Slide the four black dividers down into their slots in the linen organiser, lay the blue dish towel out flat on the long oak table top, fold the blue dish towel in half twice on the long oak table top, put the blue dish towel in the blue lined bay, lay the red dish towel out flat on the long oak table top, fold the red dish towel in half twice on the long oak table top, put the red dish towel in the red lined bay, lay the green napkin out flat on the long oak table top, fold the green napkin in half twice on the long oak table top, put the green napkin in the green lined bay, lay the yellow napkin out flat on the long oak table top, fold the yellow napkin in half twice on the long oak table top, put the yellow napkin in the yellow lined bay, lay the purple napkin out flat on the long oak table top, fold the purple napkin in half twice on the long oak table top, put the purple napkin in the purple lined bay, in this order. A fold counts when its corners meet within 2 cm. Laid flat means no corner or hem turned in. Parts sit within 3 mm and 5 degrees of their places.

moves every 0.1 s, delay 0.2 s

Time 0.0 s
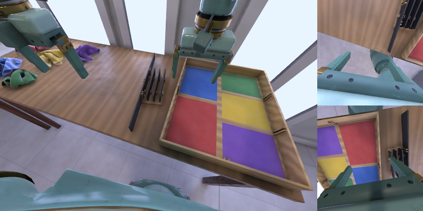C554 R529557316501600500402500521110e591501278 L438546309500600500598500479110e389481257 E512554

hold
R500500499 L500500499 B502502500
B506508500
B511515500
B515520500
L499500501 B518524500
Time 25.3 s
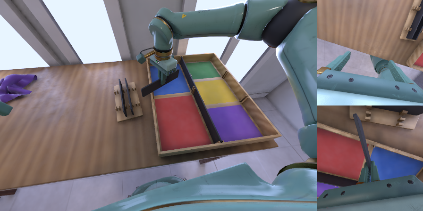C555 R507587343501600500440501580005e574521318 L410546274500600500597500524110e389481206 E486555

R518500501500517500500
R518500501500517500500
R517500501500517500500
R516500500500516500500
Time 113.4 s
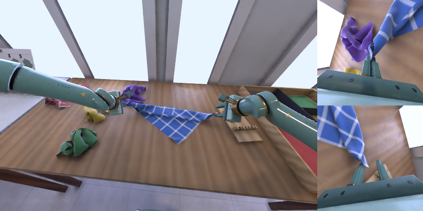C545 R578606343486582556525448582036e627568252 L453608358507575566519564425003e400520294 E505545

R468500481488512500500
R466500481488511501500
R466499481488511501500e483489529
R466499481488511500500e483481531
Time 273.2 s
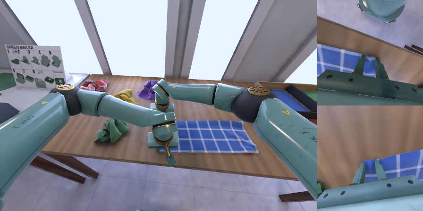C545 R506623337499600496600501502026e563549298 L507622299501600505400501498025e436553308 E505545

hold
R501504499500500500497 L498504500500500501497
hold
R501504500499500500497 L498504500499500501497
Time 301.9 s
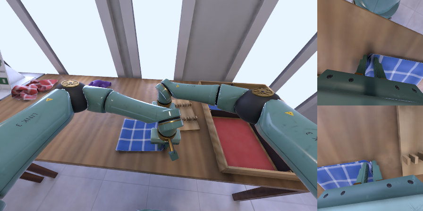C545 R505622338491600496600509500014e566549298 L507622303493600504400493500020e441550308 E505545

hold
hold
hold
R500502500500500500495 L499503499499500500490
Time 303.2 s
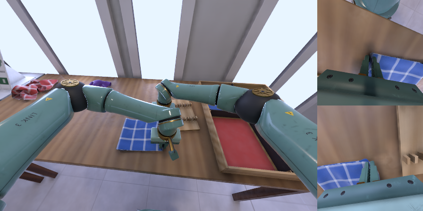C545 R505622338491600496600509500004e566549298 L507621303493600504400493500009e441550308 E505545

R500496501500500498500 L498500499499500499500
R499491501500500497500 L497494498499500497500
R497485500500500497500 L497489498500500496500
R496482499500500497500 L496485499500500497500
R495482499500500497500 L495482500500500497500
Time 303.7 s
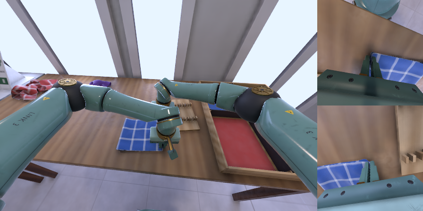C545 R505620338494600496600506500003e564548298 L506620302494600504400494500005e439549308 E505545

R494483499500500498500 L494483500
R494484499500500498500 L495485499499500498500
R496488499 L497488500
R498493500500500499500 L498493500
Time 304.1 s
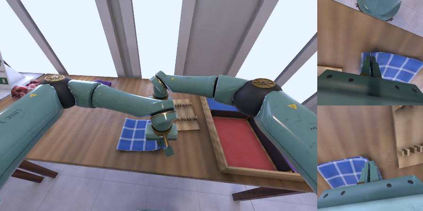C545 R503613338498600496600502500003e561542298 L504613302499600504400499500004e434546308 E505545

R499497500 L499497499500500500500
hold
hold
hold
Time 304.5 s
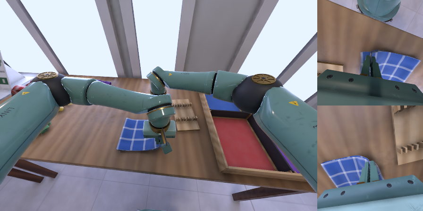C545 R502610338499600496600501500003e560540298 L503609302500600503400500500004e431544308 E505545

hold
R501502499 L501501500
R502504499 L502504499500500501500
R504508499500500501500 L504508499500500502500
R505512498500500502500 L505511499500500503500
R505515498500500502500 L506513498500500504500
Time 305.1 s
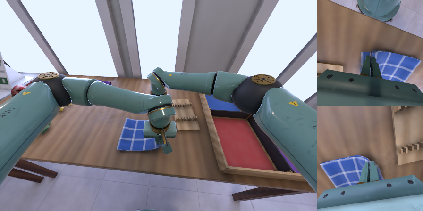C545 R502610337499600496600501500003e560541298 L503610302500600503400500500004e432544308 E505545

R504515498501500502500 L505513497501500504500
R504515498501500502500 L503513497501500505500
R504514499500500503500 L502512498500500506500
R502511499500500503500 L501510498500500505500
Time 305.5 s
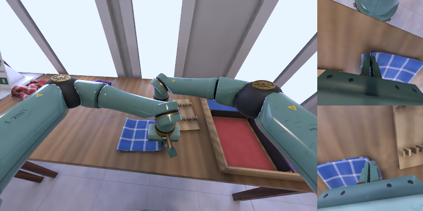C545 R504617337497600496600503500003e563545298 L505616302494600504400494500004e438546308 E505545

R501506500500500502500 L501506499500500503500
R500503499
hold
hold
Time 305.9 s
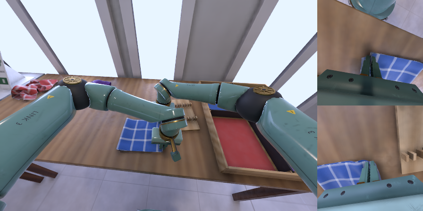C545 R505621337493600496600507500003e566548298 L506620301487599504401487500004e444547308 E505545

R500500500
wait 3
R500500500500500502500 L500501500500499502500
R500499500500500505500 L500501500500499504500
R501499500500501509500 L500502500500500507500
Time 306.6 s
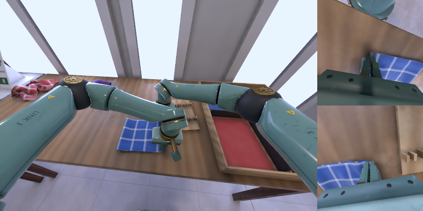C545 R505622337493600496600507500003e566548298 L506620301487599504401487500004e444547308 E505545

R501498500500501512500 L500502500500500510500
R501498500500500514500 L500501499500500511500
R501498500500500514500 L500501499500499511500
R501498500500501514500 L500501499500499511500
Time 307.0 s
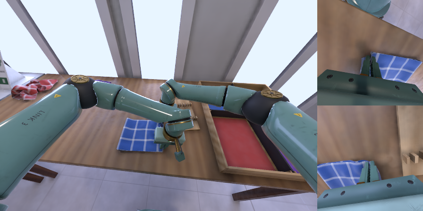C545 R505621337481598496598519499003e572551297 L506620302477597504403477499004e451546308 E505545

R501497501500501513500 L500500499500500511500
R501498500500500510500 L500500500500500509500
R500499499500500507500 L500500500500500505500
L499500500500500502500
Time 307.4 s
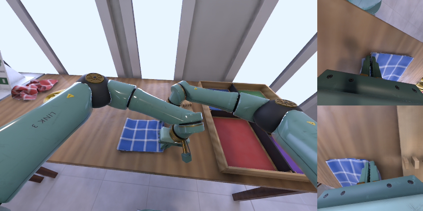C545 R506620337461592497592538498003e582556294 L507620301461592504408461498004e461543306 E505545

R500500500
hold
hold
L500500499
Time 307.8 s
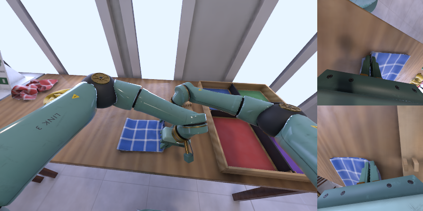C545 R506620337456590497590544498003e584558293 L507620302457590504410457498004e464543306 E505545

R500499499500500500514 L500500499500500500512
R500499500500500500513
hold
hold
hold
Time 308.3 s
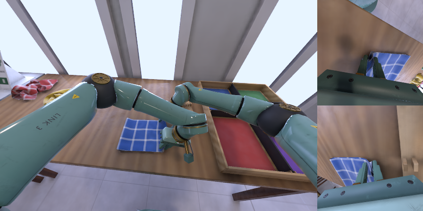C545 R506620337456590497590544498016e584558293 L507620301456590504410457498016e464543305 E505545

hold
R503500499 L504500500
R508499499 L508499500
R512495499500500497500 L512495499500500497500
R513490499500500493500 L513490500500500493500
R509487499500500489500 L509487500500500489500
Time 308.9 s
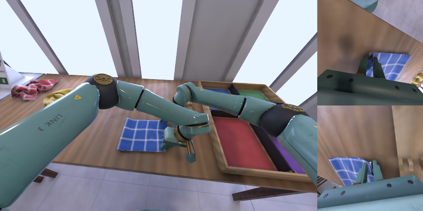C545 R508620337456590497590543498016e586558292 L509620301457590504410457498016e465543305 E505545

R504484500500499486500 L504484500500501486500
R498483500500499485500 L498484500500501485500
R493483500500500484500 L493484499500500485500
R491483499500500484500 L491483498500500485500
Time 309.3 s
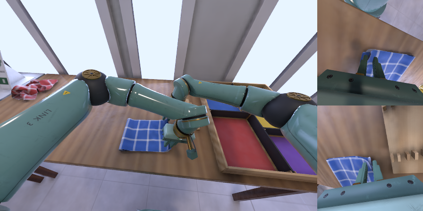C545 R511614337472596497596528499016e584550294 L512614302474596504404474499016e459541307 E505545

R490484500500499485500 L490483499500501485500
R487487499500499489500 L487487499500501489500
R482489499500500492500 L483491499499500493500e467505498
R478493499 L479495500499500496500
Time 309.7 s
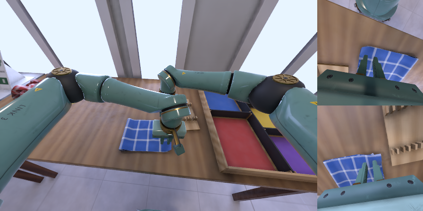C545 R507607337494600497600506500016e570540298 L508607302496600504400496500016e442541309 E505545

R475496499 L475498501
R475498499 L475498500
R477498500 L477498499
R483498499 L483498499
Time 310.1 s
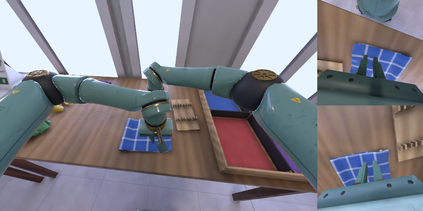C545 R498605337499600496600500499016e558537298 L499605302501600504400501500016e428542308 E505545

R489499499 L489499499
L495499499
L498500499
hold
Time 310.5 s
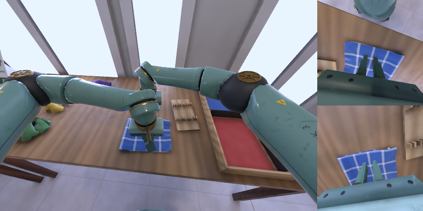C545 R491605337499600496600501499016e550538298 L492605301501600504400501500016e420542306 E505545

hold
R506499499500500500524 L497499501500500500524
R515498499 L492499502
R528496499501500500500 L484499503499500500500
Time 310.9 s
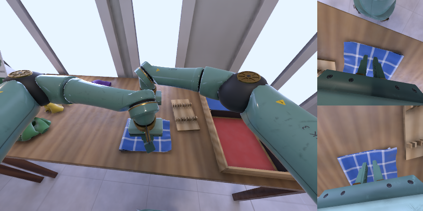C545 R491605337499600496600501499016e550538297 L492605301500600504400500500016e420541306 E505545

R538495497 L477499504
R543495496501501500500 L474499505498501500500
R543496495501501500500 L475500507
R538498490501501499500 L480500512499501501500
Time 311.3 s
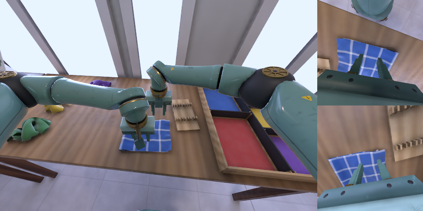C545 R505603337499600498600501499040e562536298 L484605303501600502400501500040e413541303 E505545

R532499484501501499500 L485499517499501501500
R524499478501500500500 L493499527499500500500
R516499473501500500500 L501500537499500500500
R511499469 L506501542499500500500
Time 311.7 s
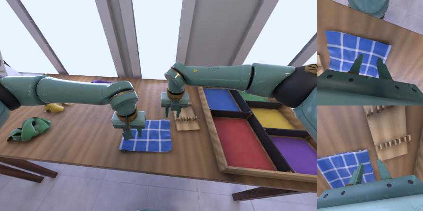C545 R520603331499600500600501498040e580533296 L476605310500600500400500502040e405540300 E505545

R508500466500500500500e519502493 L509502543499500500500
R505501464501500500500e517503494 L511502543
R503502465e512502496 L514502541500500500500
R497503471500500499500e504503499 L519502534500500500500
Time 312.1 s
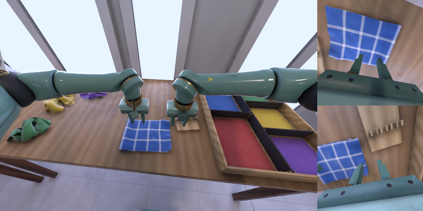C545 R524603318499600502600501498040e590533293 L478606328501600497400501502040e410540302 E505545

R490504478e495504502 L524502526500500500500
R482506485500500500500e485505506 L531502515
R475507492 L538503507
R472508498 L542504501
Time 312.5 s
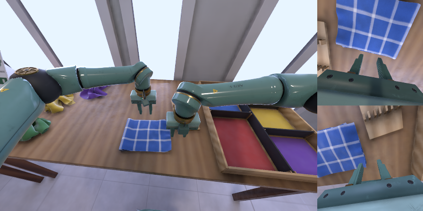C545 R522604307500600503600500498040e592534292 L487606342500600496400500502040e424540307 E505545

R471507501 L541504498
R477505501 L532503496
R486503501 L520501497
R494501501 L510499498
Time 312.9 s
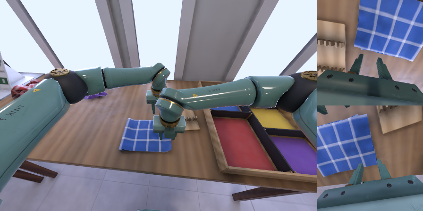C545 R510608306500600503600500498040e581537296 L504608342500600496400500502040e440542309 E505545

R498500500
L501499499500500500500
hold
hold
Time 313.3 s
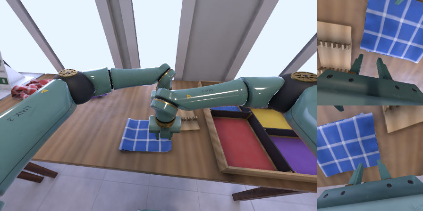C545 R507608306500600503600500498040e578538297 L508608342500600497400500502040e445542309 E505545

hold
B499506500
B498516500
B496527500
B495537500
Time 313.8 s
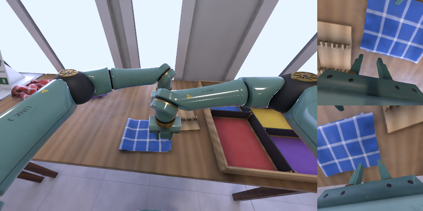C545 R507608306499600503600501498040e577538297 L508608342500600497400500502040e445542309 E505545

B494544500
B493550500
B493553501
B492555501
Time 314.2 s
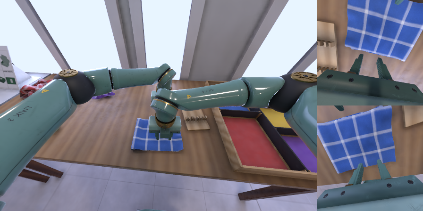C545 R507608306499600503600501498040e578538297 L508608342500600497400500502040e445542309 E505545

B492553500
R500499499 B493549500
B495542500
B496534500
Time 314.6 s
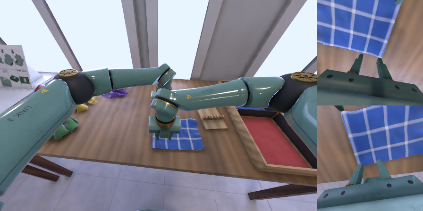C545 R508608306500600503600500498040e578538297 L508608342500600497400500502040e446542309 E505545

B497524500
B498513500
hold
hold
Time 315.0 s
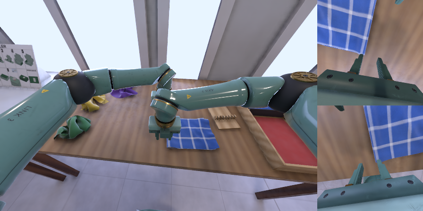C545 R508608306500600503600500498040e579538297 L508608342501600496400501502040e446542309 E505545

hold
hold
R500501499 L501502499
R502504499 L503505498
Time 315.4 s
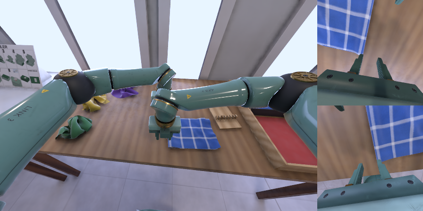C545 R507608306500600503600501498040e578538297 L508608342500600496400500502040e445542309 E505545

R504509499 L505509499
R505512499 L506512500
R506514499 L506514499
R505514499 L506514499
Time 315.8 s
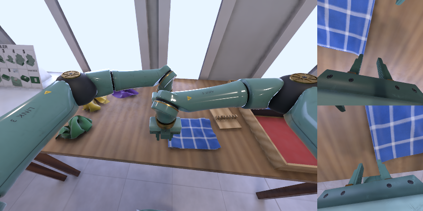C545 R508610306500600503600501498040e578539297 L509610342500600496400500502040e447544309 E505545

R504510499 L505510499
R503505499 L504506499
R501502499 L502503499
R500501499
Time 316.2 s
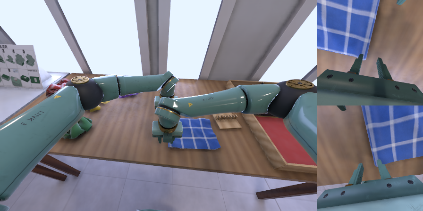C545 R510616306500600503600501498040e580543296 L512616341500600496400500502040e450547308 E505545

hold
hold
hold
hold
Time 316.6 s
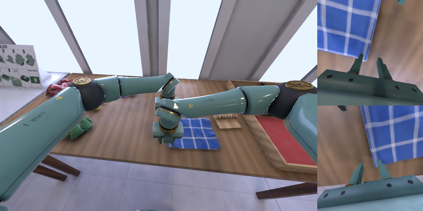C545 R511617306500600503600501498040e580543296 L512617341500600497400500502040e451548308 E505545

R499500500
R498501500 L499501500
R498503499 L498503500
R497504499 L497504500
R496504500 L496503499
R495503500 L495503499
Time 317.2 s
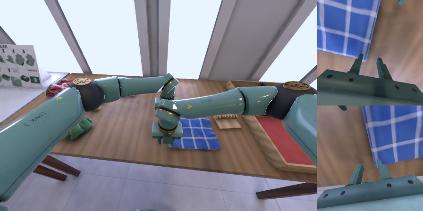C545 R510618306500600503600501498040e580544296 L512618342500600497400500502040e450548308 E505545

R494503500 L494502500
R494503500 L494502500
R495503500 L494502500
R495503499 L494502500
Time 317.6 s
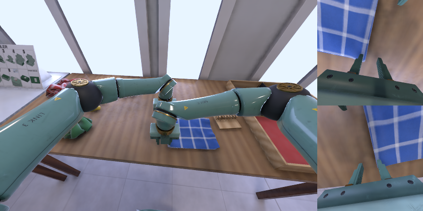C545 R508619306500600503600500498040e577545297 L510619342500600497400500502040e448549308 E505545

R495503499 L493501499
R495502499 L494501499
R496501500 L496501500
R498501500 L497501500
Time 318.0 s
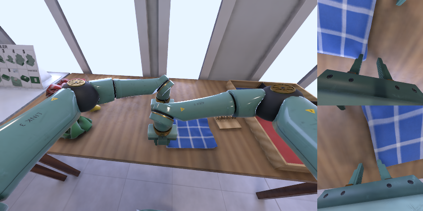C545 R505621306500600503600500498040e575546297 L507620342500600497400500502040e446550308 E505545

hold
hold
hold
R500497499500500500503 L500497500500500500503
R500493499 L500493500
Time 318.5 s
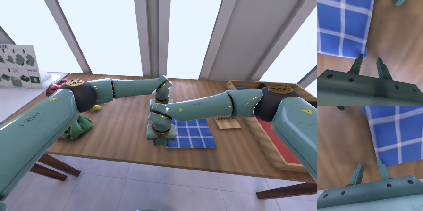C545 R505621306500600503600500498040e574547297 L506621342500600497400500502040e445550308 E505545

R502488499500500500494 L501488499500500500495
R505485499 L503485498
R511485499 L507485499
R515485499 L510486499
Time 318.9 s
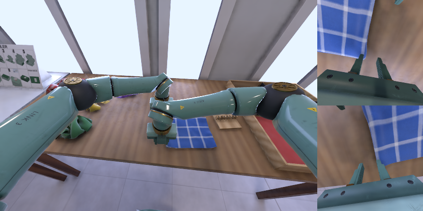C545 R505618306500600503600500498037e575545297 L506617342500600496400500502038e444548308 E505545

R515486499 L512486499
R513487499 L511487500
R510491499 L508490500
R507495500 L505494500
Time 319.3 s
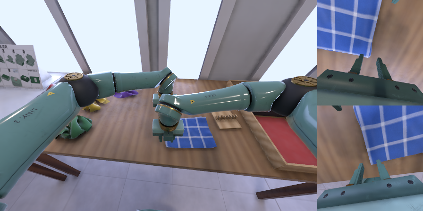C545 R511612306499600503600501498037e581540296 L510611342500600496400500502038e447545308 E505545

R503497500 L502497500
hold
hold
hold
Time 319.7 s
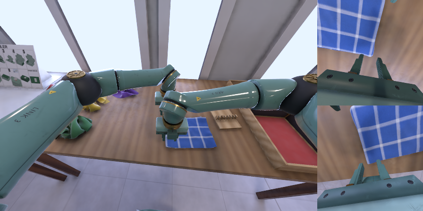C545 R514610306499600503600501498037e584538295 L512609342500600496400500502038e450543308 E505545

R500501499501500499491 L500501498500500499490
R499504499 L500504497499500499500
R499507499501500498500 L500507495497500498500
R499509499501500497500 L500509493496500497500
R498509499502500497500 L500509492496500497500
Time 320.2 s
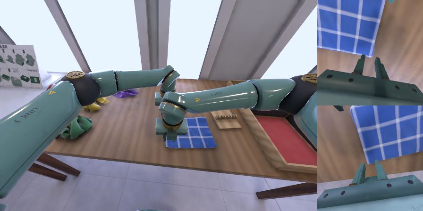C545 R514610306500600504600500498028e583539296 L512610341501600496400501502028e449544308 E505545

R497509498502500497500 L501508493496500497500
R498507498501500497500 L501507494497500497500
R499505499 L500505496
L500502498499499499500
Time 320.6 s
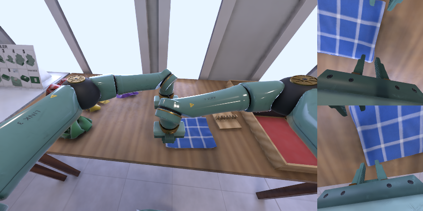C545 R513615305505600506600495498028e579540296 L513614338505599490400506502028e448547308 E505545

R500500499501500500500 L500500499
L500499499500500500500
hold
hold
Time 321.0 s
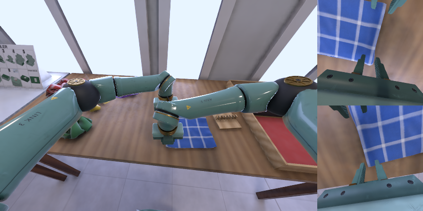C545 R512616305506600507600494498028e578540297 L513615337507599488400508501028e447549308 E505545

R499501500 L499501500
R499502500 L498502500
R499505500 L497504499
R498507500 L497506499
